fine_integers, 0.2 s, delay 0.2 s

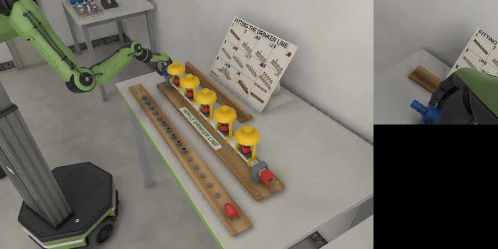R 553 -364 66, 21 -7 -97, 87 -44 22, 22, tips 18 26 124, 24 64 125, 8 62 125, -10 43 56. Base. Camera -424 -1234 786, 61 48 -63, 57 -82 -7
55254,-36366,6624,25131,15577,2133,2186,1812,2585,12407,2427,6381,12509,758,6162,12452,-1005,4338,5564,0,0,0

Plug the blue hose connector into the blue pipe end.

54868,-36923,6409,25115,15579,2022,654,1509,6586,10606,2123,4482,11809,523,4404,11577,-1002,4295,5602,-3,0,0
